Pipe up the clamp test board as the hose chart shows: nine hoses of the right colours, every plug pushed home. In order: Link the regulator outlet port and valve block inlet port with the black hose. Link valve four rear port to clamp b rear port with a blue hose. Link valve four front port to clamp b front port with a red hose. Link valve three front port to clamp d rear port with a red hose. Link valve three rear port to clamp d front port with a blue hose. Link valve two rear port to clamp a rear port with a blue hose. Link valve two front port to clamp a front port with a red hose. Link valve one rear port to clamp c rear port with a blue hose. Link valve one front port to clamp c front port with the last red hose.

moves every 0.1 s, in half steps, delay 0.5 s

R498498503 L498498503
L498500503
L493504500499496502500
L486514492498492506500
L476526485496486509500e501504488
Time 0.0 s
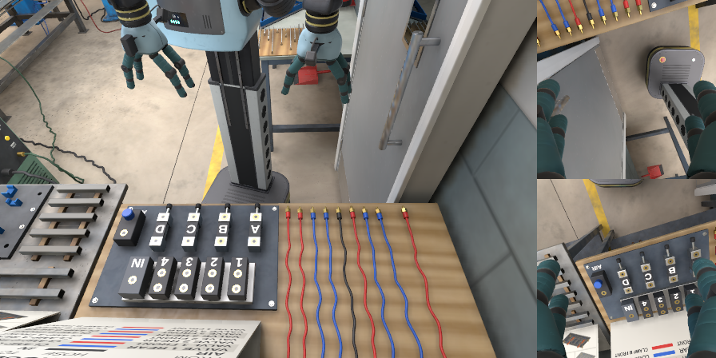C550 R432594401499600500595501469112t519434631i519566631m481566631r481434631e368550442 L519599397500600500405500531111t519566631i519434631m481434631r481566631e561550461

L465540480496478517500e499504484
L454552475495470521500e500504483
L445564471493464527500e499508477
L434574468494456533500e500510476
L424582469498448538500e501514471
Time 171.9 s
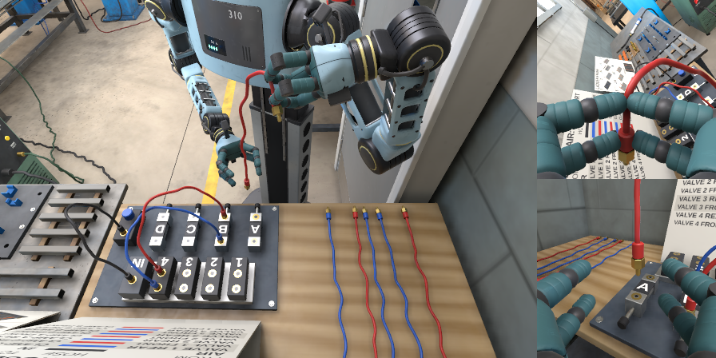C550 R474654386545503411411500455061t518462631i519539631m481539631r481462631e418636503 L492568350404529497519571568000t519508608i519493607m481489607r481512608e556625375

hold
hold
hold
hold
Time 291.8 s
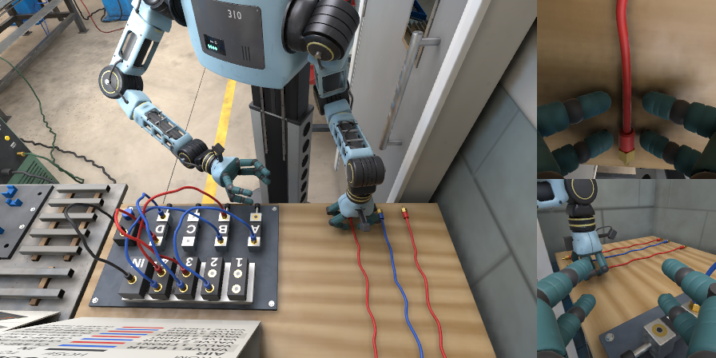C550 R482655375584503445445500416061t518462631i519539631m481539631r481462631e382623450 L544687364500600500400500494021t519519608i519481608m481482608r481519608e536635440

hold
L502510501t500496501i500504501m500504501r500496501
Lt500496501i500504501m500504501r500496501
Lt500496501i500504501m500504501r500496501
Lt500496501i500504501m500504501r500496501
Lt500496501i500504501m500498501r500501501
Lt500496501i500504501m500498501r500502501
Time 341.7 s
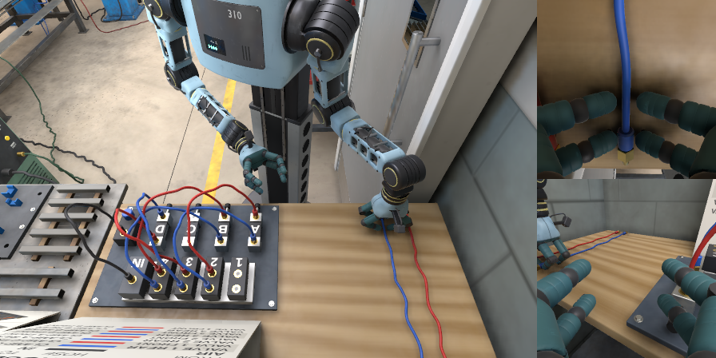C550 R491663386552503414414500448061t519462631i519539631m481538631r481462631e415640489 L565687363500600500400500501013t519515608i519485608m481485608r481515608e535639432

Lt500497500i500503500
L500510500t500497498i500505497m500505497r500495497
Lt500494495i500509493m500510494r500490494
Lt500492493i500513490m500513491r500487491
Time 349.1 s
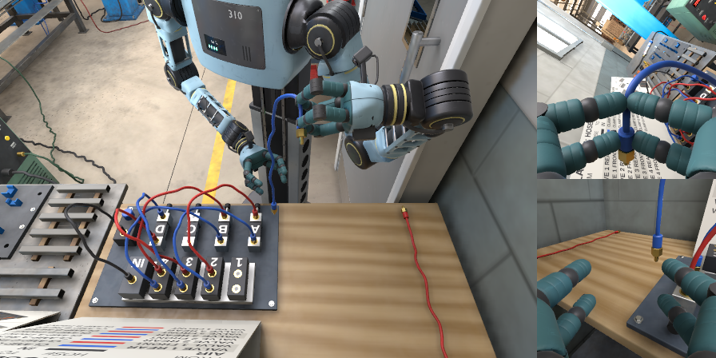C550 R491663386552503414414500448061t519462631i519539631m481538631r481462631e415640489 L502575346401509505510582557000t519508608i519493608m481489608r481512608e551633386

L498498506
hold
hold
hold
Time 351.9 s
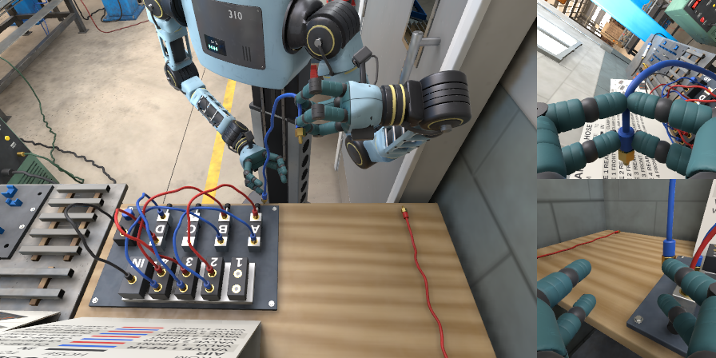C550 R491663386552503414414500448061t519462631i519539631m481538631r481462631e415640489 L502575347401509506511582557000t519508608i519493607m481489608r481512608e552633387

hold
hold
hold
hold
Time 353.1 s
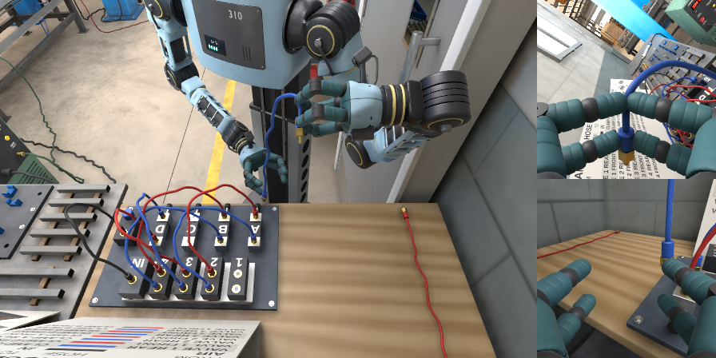C550 R491663386552503414414500448061t519462631i519539631m481538631r481462631e415640489 L502575347401509506511582557000t519508608i519493607m481488608r481512608e552633387

hold
hold
hold
hold
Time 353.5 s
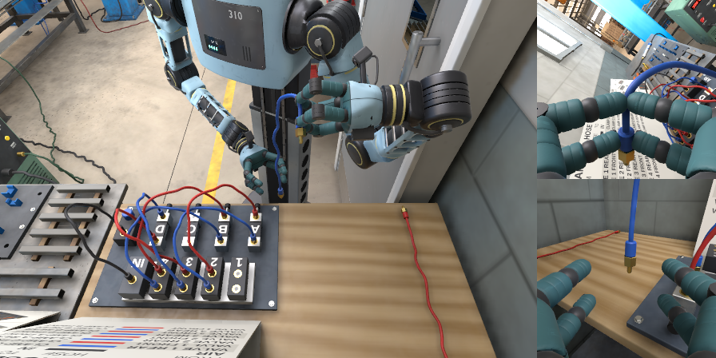C550 R491663386552503414414500448061t519462631i519539631m481538631r481462631e415640489 L502575347401509506511582557000t519508608i519493607m481488608r481512608e552633387

hold
hold
hold
hold
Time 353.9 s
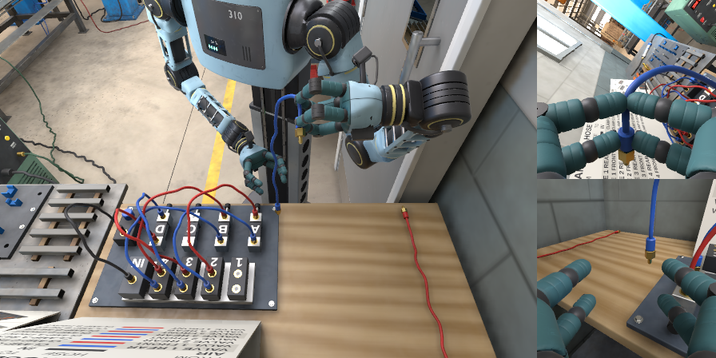C550 R491663386552503414414500448061t519462631i519539631m481538631r481462631e415640489 L502575347401509506511582557000t519507608i519493607m481488608r481511608e552633387

hold
hold
hold
hold
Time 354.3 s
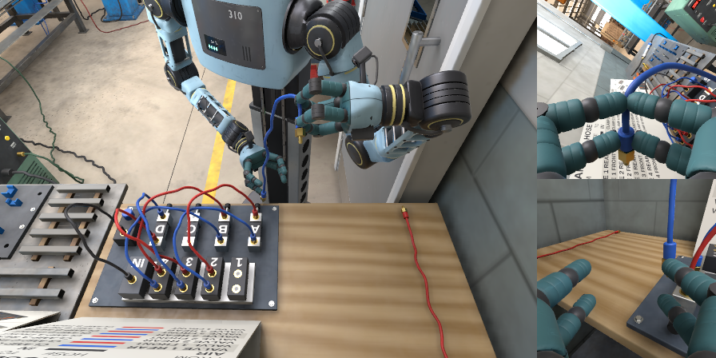C550 R491663386552503414414500448061t519462631i519539631m481538631r481462631e415640489 L502575347401509506511582557000t519507608i519493607m481488608r481511608e552633387

hold
hold
hold
hold
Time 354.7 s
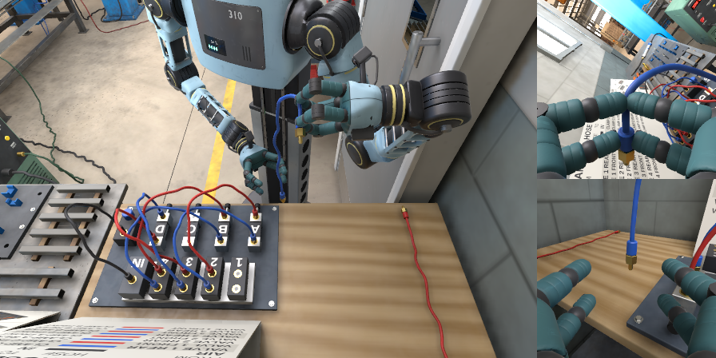C550 R491663386552503414414500448061t519462631i519539631m481538631r481462631e415640489 L502575347401509506511582557000t519507608i519493607m481488608r481511608e552633387

hold
hold
hold
hold
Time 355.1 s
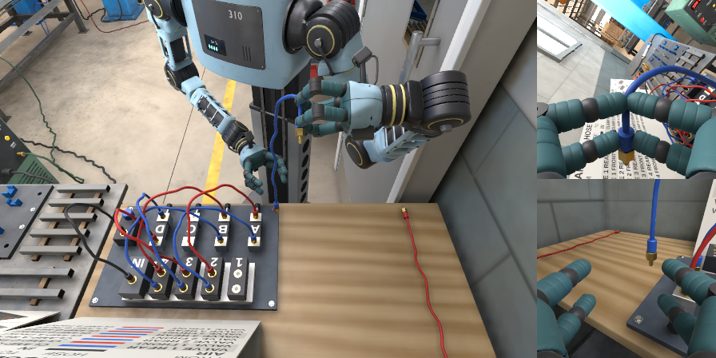C550 R491663386552503414414500448061t519462631i519539631m481538631r481462631e415640489 L502575347401509506511582557000t519507608i519493607m481488608r481511608e552633387

hold
hold
hold
hold
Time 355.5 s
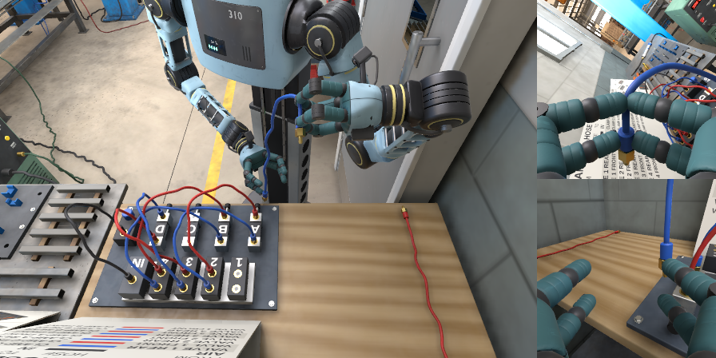C550 R491663386552503414414500448061t519462631i519539631m481538631r481462631e415640489 L502575347401509506511582557000t519507608i519493607m481488608r481511608e552633387

hold
hold
hold
hold
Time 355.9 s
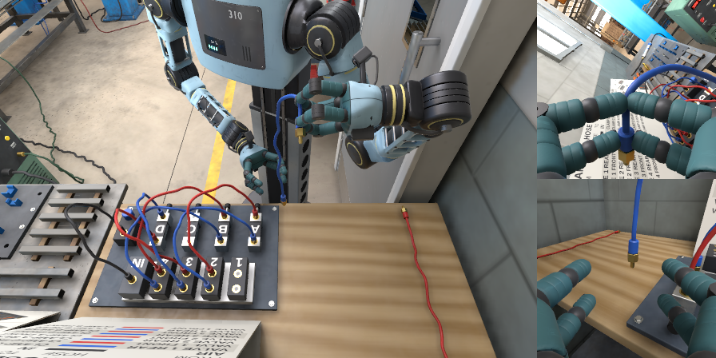C550 R491663386552503414414500448061t519462631i519539631m481538631r481462631e415640489 L502575347401509506511582557000t519507608i519493607m481488608r481511608e552633387

hold
hold
hold
hold
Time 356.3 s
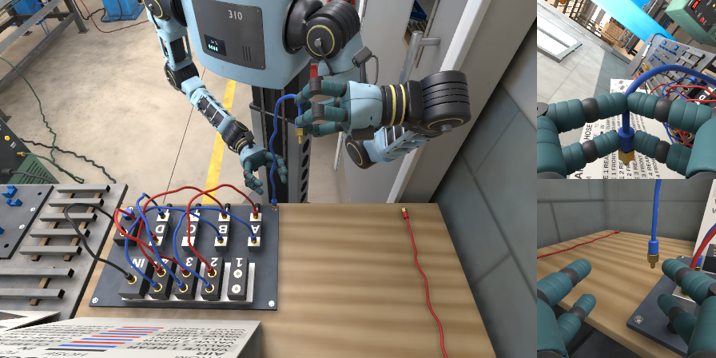C550 R491663386552503414414500448061t519462631i519539631m481538631r481462631e415640489 L502575347401509506511582557000t519507608i519493607m481488608r481511608e552633387

hold
hold
hold
hold
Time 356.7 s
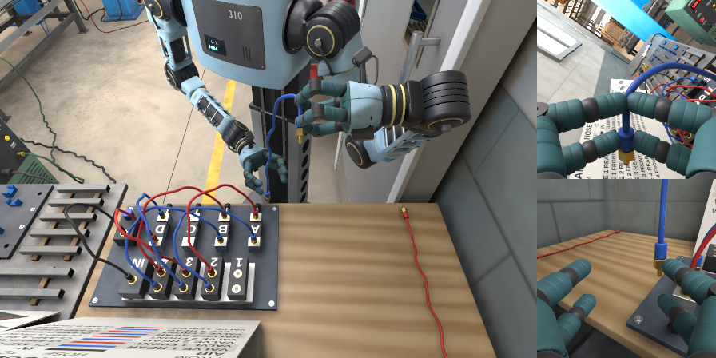C550 R491663386552503414414500448061t519462631i519539631m481538631r481462631e415640489 L502575347401509506511582557000t519507608i519493607m481488608r481511608e552633387

hold
hold
hold
hold
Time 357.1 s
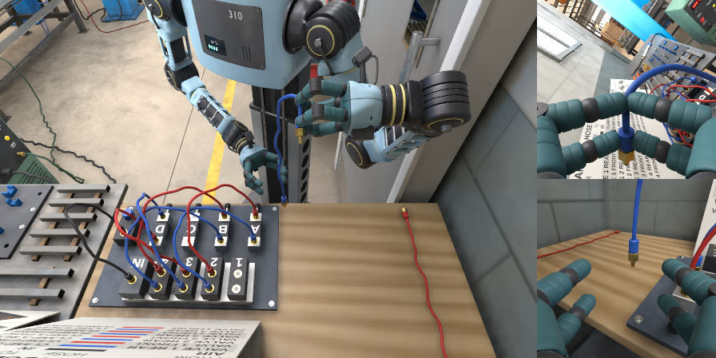C550 R491663386552503414414500448061t519462631i519539631m481538631r481462631e415640489 L502575347401509506511582557000t519507608i519493607m481488608r481511608e552633387

hold
hold
hold
hold
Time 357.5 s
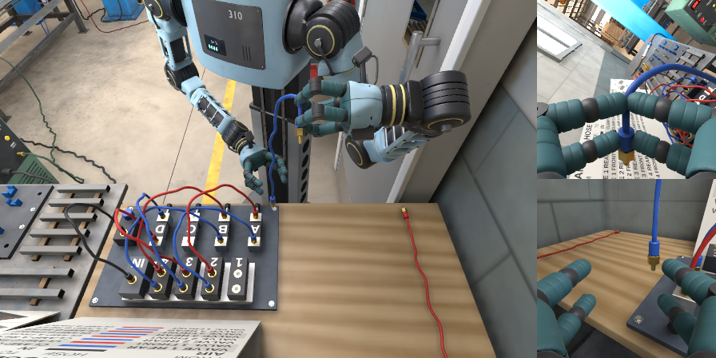C550 R491663386552503414414500448061t519462631i519539631m481538631r481462631e415640489 L502575347401509506511582557000t519507608i519493607m481488608r481511608e552633387

hold
hold
hold
hold
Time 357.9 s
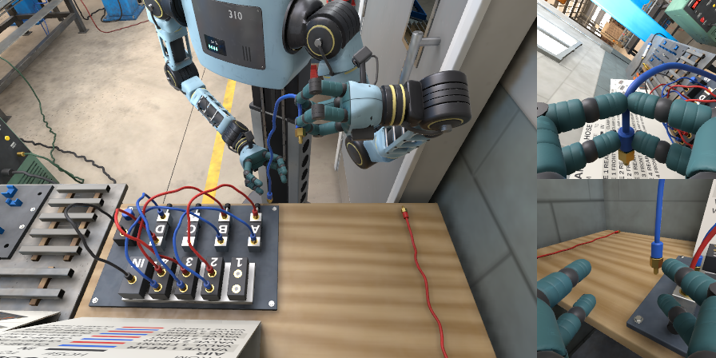C550 R491663386552503414414500448061t519462631i519539631m481538631r481462631e415640489 L502575347401509506511582557000t519507608i519493607m481488608r481511608e552633387

hold
hold
hold
hold
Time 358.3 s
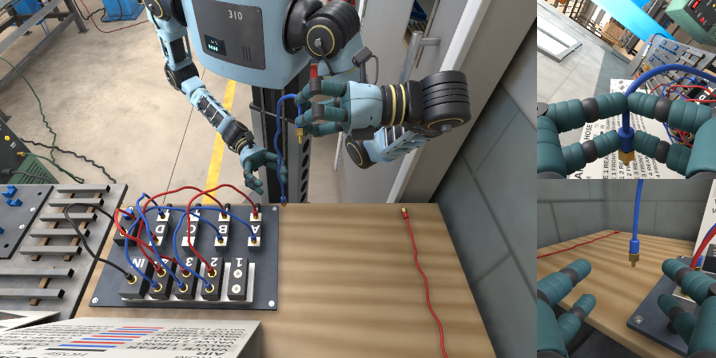C550 R491663386552503414414500448061t519462631i519539631m481538631r481462631e415640489 L502575347401509506511582557000t519507608i519493607m481488608r481511608e552633387

hold
hold
hold
hold
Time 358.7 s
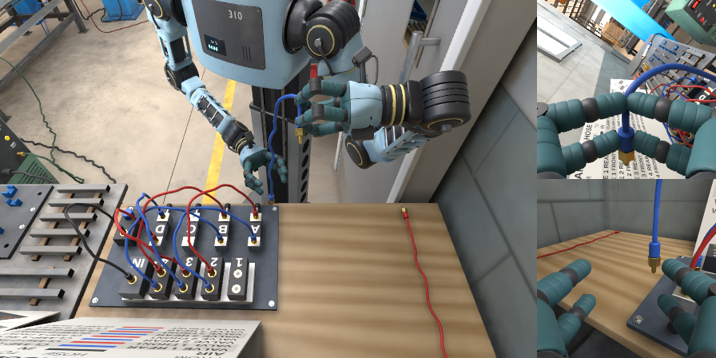C550 R491663386552503414414500448061t519462631i519539631m481538631r481462631e415640489 L502575347401509506511582557000t519507608i519493607m481488608r481511608e552633387

hold
hold
hold
hold
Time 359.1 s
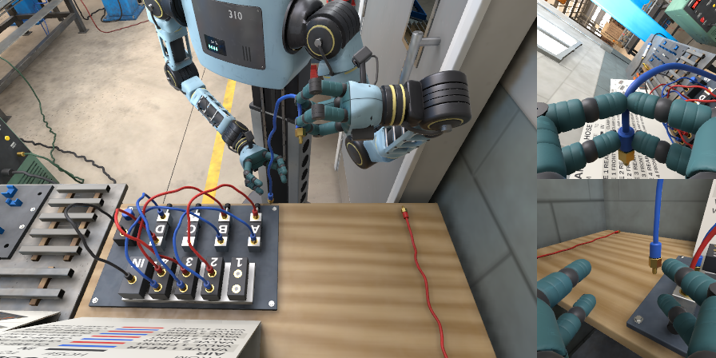C550 R491663386552503414414500448061t519462631i519539631m481538631r481462631e415640489 L502575347401509506511582557000t519507608i519493607m481488608r481511608e552633387

hold
hold
hold
hold
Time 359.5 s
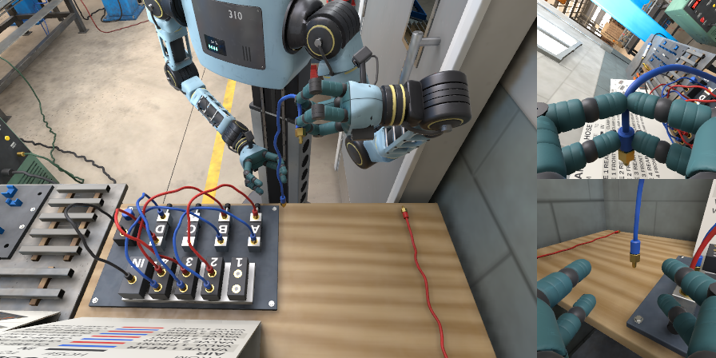C550 R491663386552503414414500448061t519462631i519539631m481538631r481462631e415640489 L502575347401509506511582557000t519507608i519493607m481488608r481511608e552633387

hold
hold
hold
hold
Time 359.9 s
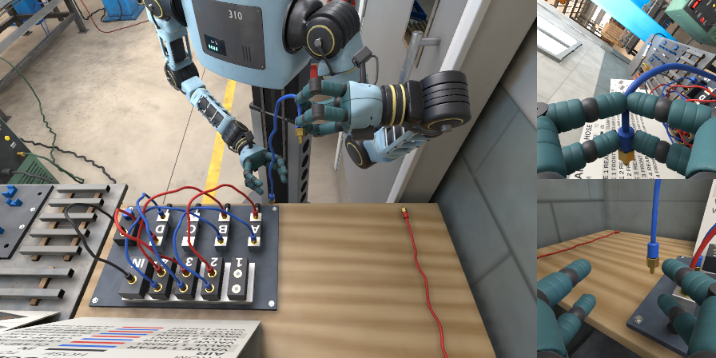C550 R491663386552503414414500448061t519462631i519539631m481538631r481462631e415640489 L502575347401509506511582557000t519507608i519493607m481488608r481511608e552633387

hold
hold
hold
hold
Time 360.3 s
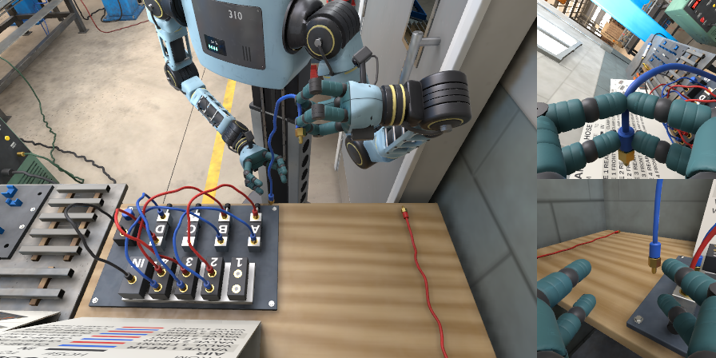C550 R491663386552503414414500448061t519462631i519539631m481538631r481462631e415640489 L502575347401509506511582557000t519507608i519493607m481488608r481511608e552633387

hold
hold
hold
hold
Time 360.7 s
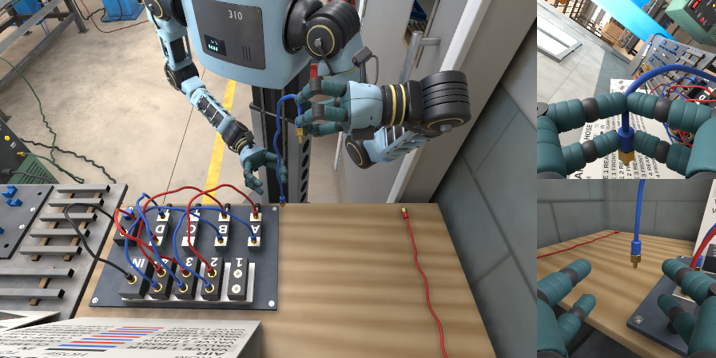C550 R491663386552503414414500448061t519462631i519539631m481538631r481462631e415640489 L502575347401509506511582557000t519507608i519493607m481488608r481511608e552633387

hold
hold
hold
hold
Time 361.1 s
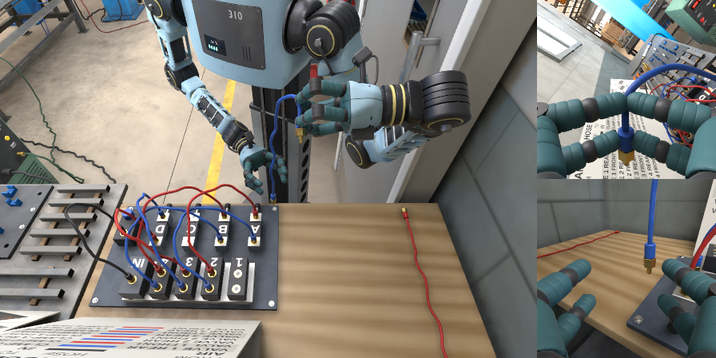C550 R491663386552503414414500448061t519462631i519539631m481538631r481462631e415640489 L502575347401509506511582557000t519507608i519493607m481488608r481511608e552633387

hold
hold
hold
hold
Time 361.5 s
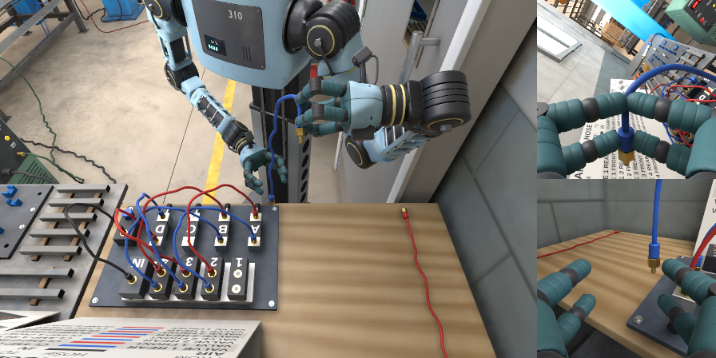C550 R491663386552503414414500448061t519462631i519539631m481538631r481462631e415640489 L502575347401509506511582557000t519507608i519493607m481488608r481511608e552633387

Lt500493495
hold
hold
hold
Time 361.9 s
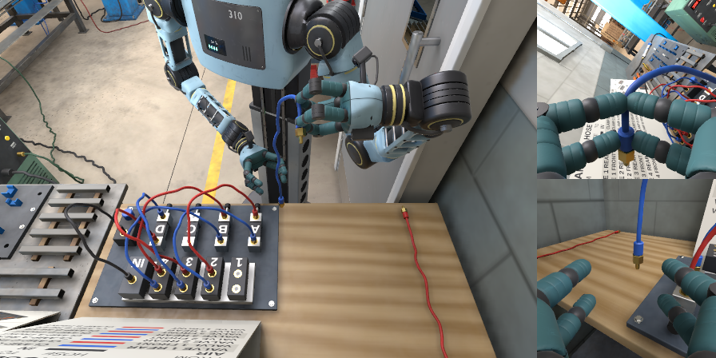C550 R491663386552503414414500448061t519462631i519539631m481538631r481462631e415640489 L502575347401509506511582557000t519507608i519494607m481488608r481511608e552633387

hold
hold
hold
hold
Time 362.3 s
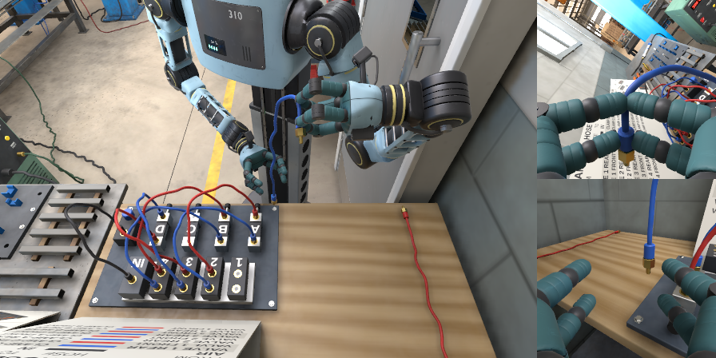C550 R491663386552503414414500448061t519462631i519539631m481538631r481462631e415640489 L502575347401509506511582557000t519507608i519494607m481488608r481511608e552633387

Li500510492
hold
hold
hold
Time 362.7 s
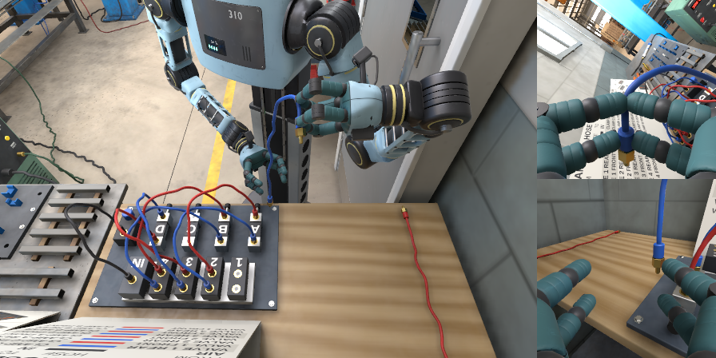C550 R491663386552503414414500448061t519462631i519539631m481538631r481462631e415640489 L502575347401509506511582557000t519507608i519493608m481488608r481511608e552633387

hold
hold
hold
Lm500512492
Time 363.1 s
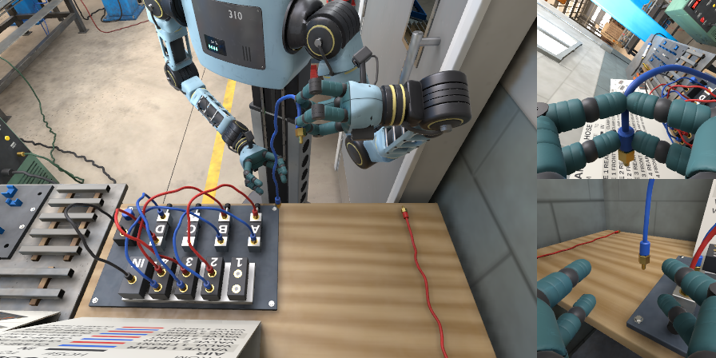C550 R491663386552503414414500448061t519462631i519539631m481538631r481462631e415640489 L502575347401509506511582557000t519507608i519493608m481488608r481511608e552633387

hold
hold
hold
Lr500488492
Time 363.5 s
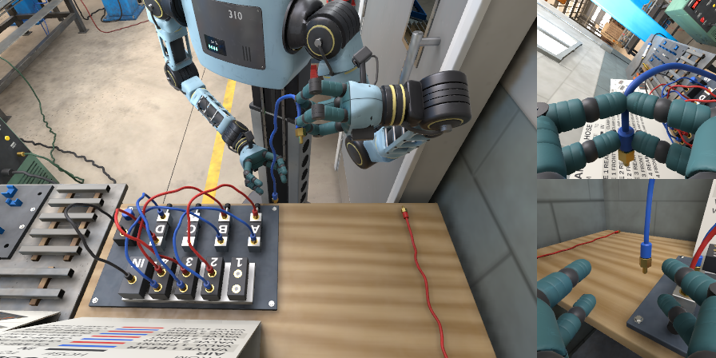C550 R491663386552503414414500448061t519462631i519539631m481538631r481462631e415640489 L502575347401509506511582557000t519507608i519493607m481488608r481511608e552633387

hold
hold
hold
hold
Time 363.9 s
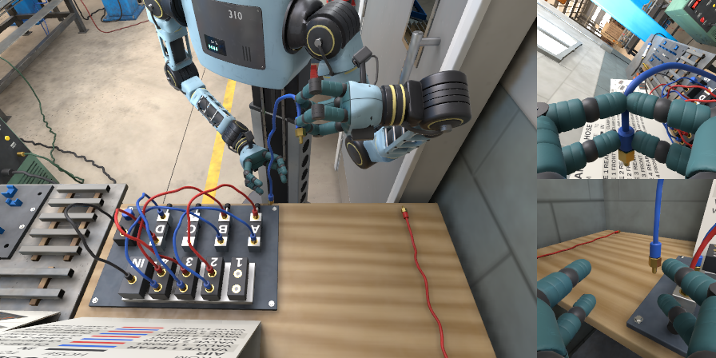C550 R491663386552503414414500448061t519462631i519539631m481538631r481462631e415640489 L502575347401509506511582557000t519507608i519493607m481488608r481511608e552633387

hold
hold
hold
hold
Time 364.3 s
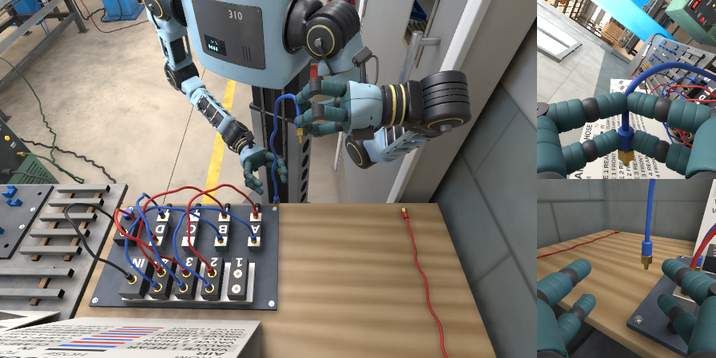C550 R491663386552503414414500448061t519462631i519539631m481538631r481462631e415640489 L502575347401509506511582557000t519507608i519493607m481488608r481511608e552633387

R493482485t500505500i500495500m500495500r500505500
R487466466
R492456443t500505500i500495500m500495500r500505500
R500458431t500501500i500499500m500499500r500501500
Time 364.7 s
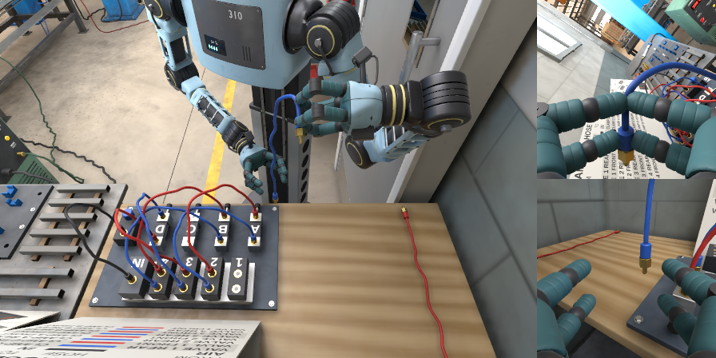C550 R491663386552503414414500448061t519462631i519539631m481538631r481462631e415640489 L502575347401509506511582557000t519507609i519493607m481488608r481511608e552633387

R511470432t500508498i500488498m500488498r500513497
R516482443t500502500i500497500m500498500r500502500
R513492465t500509499i500487498m500487498r500513498
R506496485t500498501i500503501m500503501r500496501
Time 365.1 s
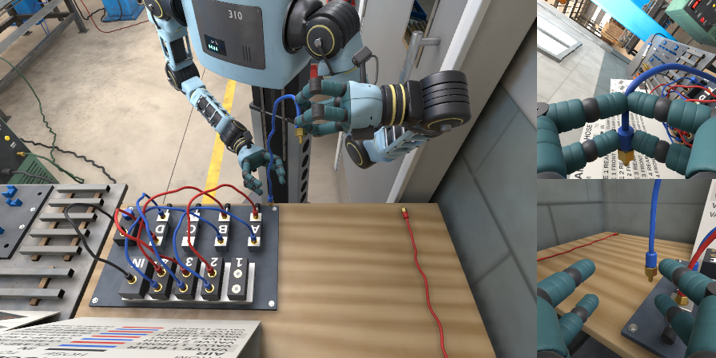C550 R490660382552503414414500448053t519466631i519535631m481534631r481465631e416640488 L502575347401509506511582557000t519507609i519494607m481488608r481511608e552633387

hold
Ri500506501r500494501
Lt500492494
hold
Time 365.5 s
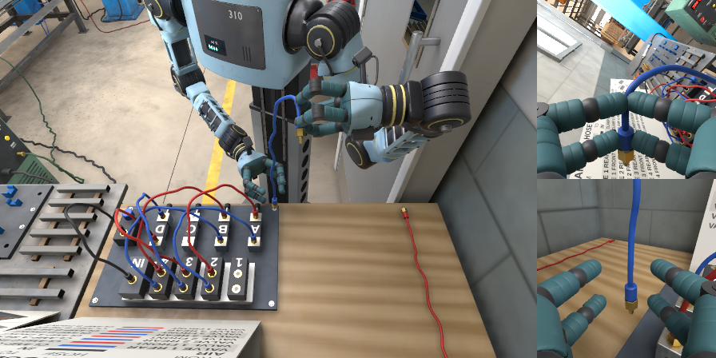C550 R492655371552503414414500448042t519471631i519529630m481528630r481472630e422642482 L502576347401509506511582557000t519507609i519494607m481488608r481511608e552633387

hold
hold
hold
hold
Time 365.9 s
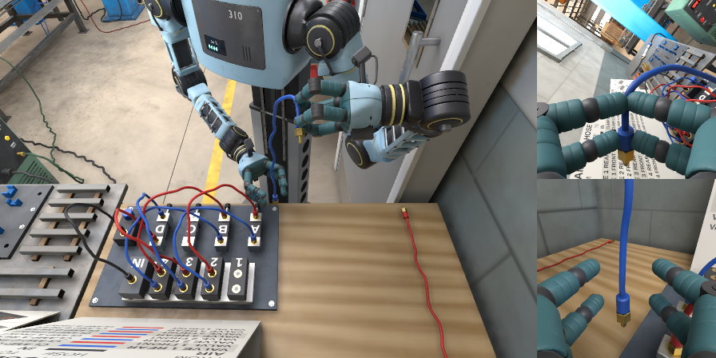C550 R492655369552503414414500448045t519469631i519530631m481530631r481470631e423642481 L502575347401509506511582557000t519507609i519494607m481488608r481511608e552633387

hold
hold
hold
hold
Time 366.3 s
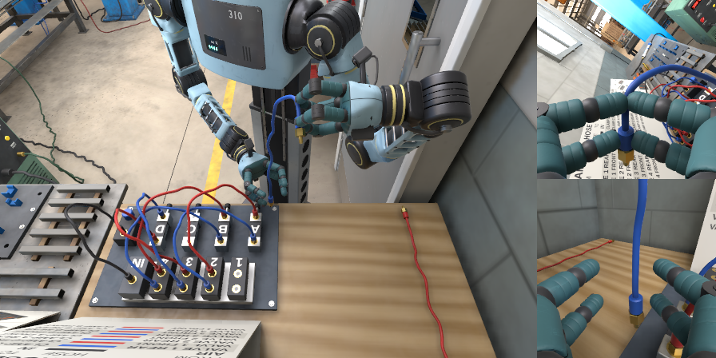C550 R492655369552503414414500448046t519469631i519531631m481531631r481469631e423642481 L502575347401509506511582557000t519507609i519494607m481488608r481511608e552633387

hold
hold
hold
hold
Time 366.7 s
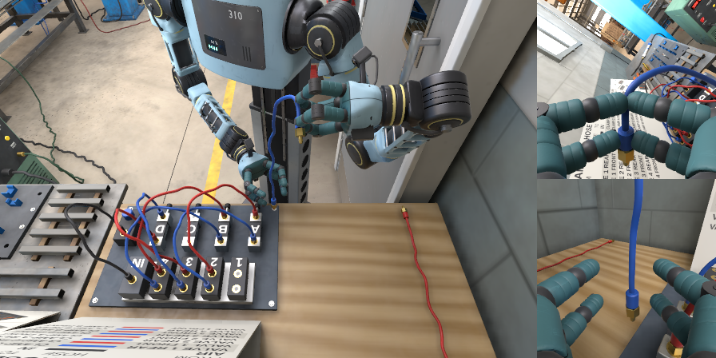C550 R492655369552503414414500448046t519469631i519531631m481531631r481469631e423642481 L502575347401509506511582557000t519507609i519494607m481488608r481511608e552633387

hold
hold
hold
hold
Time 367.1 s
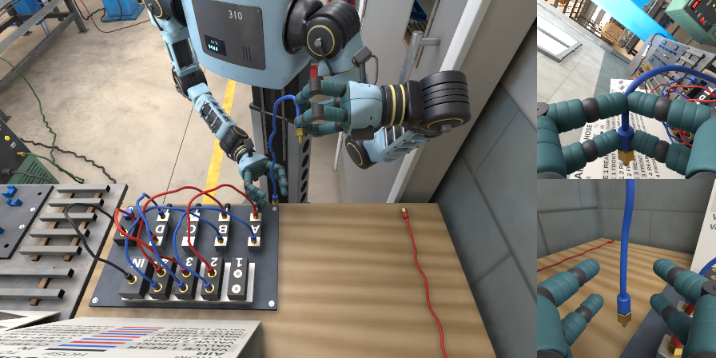C550 R492655369552503414414500448046t519469631i519531631m481531631r481469631e423642481 L502575347401509506511582557000t519507609i519494607m481488608r481511608e552633387

hold
hold
hold
hold
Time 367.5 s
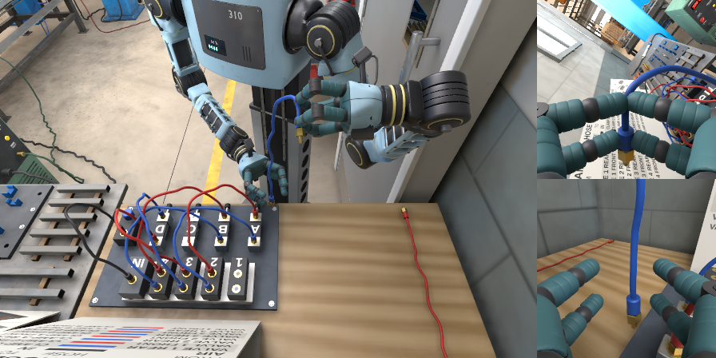C550 R492655369552503414414500448046t519469631i519531631m481531631r481469631e423642481 L502575347401509506511582557000t519507609i519494607m481488608r481511608e552633387

hold
hold
hold
hold
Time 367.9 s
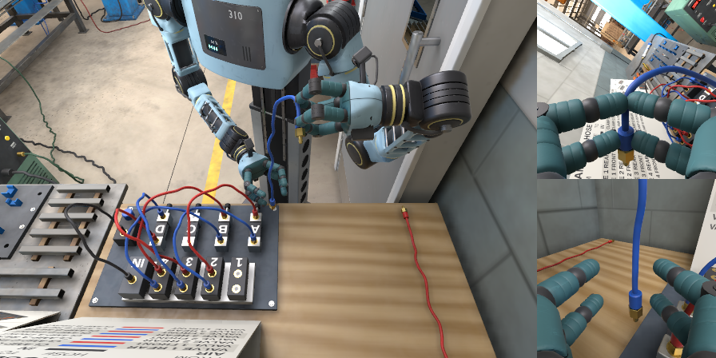C550 R492655369552503414414500448046t519469631i519531631m481531631r481469631e423642481 L502575347401509506511582557000t519507609i519494607m481488608r481511608e552633387

hold
hold
hold
hold
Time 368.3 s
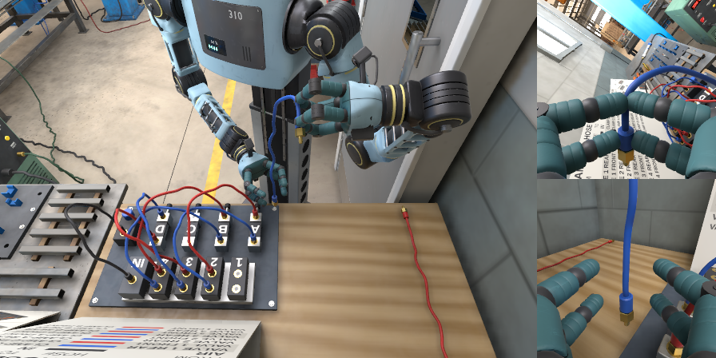C550 R492655369552503414414500448046t519469631i519531631m481531631r481469631e423642481 L502575347401509506511582557000t519507609i519494607m481488608r481511608e552633387

hold
hold
hold
hold
